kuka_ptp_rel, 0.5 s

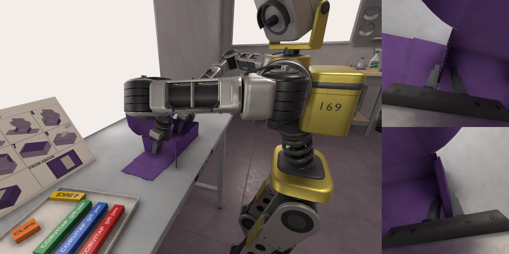R joints 98 34 -124 100 70 -53 75, 503 -160 23, 33 1 -94, 0 -100 -1, 23. L joints 90 20 -112 91 68 -63 82, 507 58 21, 34 0 -94, 1 -100 0, 28. Torso joints 444. Base. Camera 49 643 438, 41 -82 -40, -90 -43 -3

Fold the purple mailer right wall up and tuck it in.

R: PTP_REL {A1 -0.07, A2 3.26, A3 -0.93, A4 5.24, A5 -11.88, A6 0.41, A7 7.94}
R: GRIP(9.0)
L: PTP_REL {A1 0.03, A2 0.06, A3 0.00, A4 0.10, A5 -0.04, A6 -0.01, A7 0.05}
